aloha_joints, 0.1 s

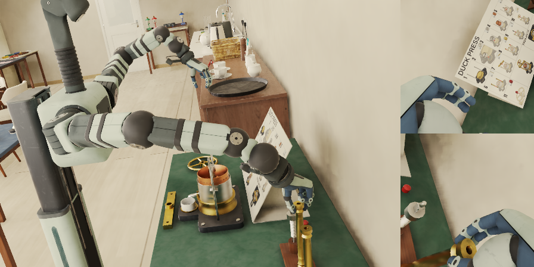R joints 103 36 41 40 20 -42 -80, 673 -381 211, 0 0 -100, 87 49 0, 14, tips 13 27 104, 20 52 105, 5 54 105, -8 34 51. L joints 167 73 38 107 69 -20 -80, 449 368 382, 0 0 -100, -91 42 0, 39, tips 12 -14 104, 20 -65 106, 5 -65 105, -9 -34 56. Torso joints 728. Base. Camera 518 -1234 759, -6 94 -34, 99 1 -15
[2.914, 1.283, 0.665, 1.864, 1.209, -0.355, -1.389, 0.48, 0.012, -0.014, 0.104, 0.020, -0.065, 0.106, 0.005, -0.065, 0.105, -0.009, -0.034, 0.056, 1.789, 0.628, 0.720, 0.700, 0.350, -0.733, -1.399, 0.18, 0.013, 0.027, 0.104, 0.020, 0.052, 0.105, 0.005, 0.054, 0.105, -0.008, 0.034, 0.051, 0.728, 0.000, 0.000, 0.000]

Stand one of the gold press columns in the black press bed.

[2.916, 1.285, 0.665, 1.865, 1.211, -0.354, -1.390, 0.48, 0.013, -0.014, 0.104, 0.020, -0.065, 0.106, 0.005, -0.065, 0.105, -0.009, -0.034, 0.056, 1.846, 0.632, 0.700, 0.727, 0.377, -0.746, -1.395, 0.00, 0.013, 0.038, 0.101, 0.019, 0.047, 0.104, 0.005, 0.048, 0.103, -0.008, 0.034, 0.050, 0.728, 0.000, 0.000, 0.000]
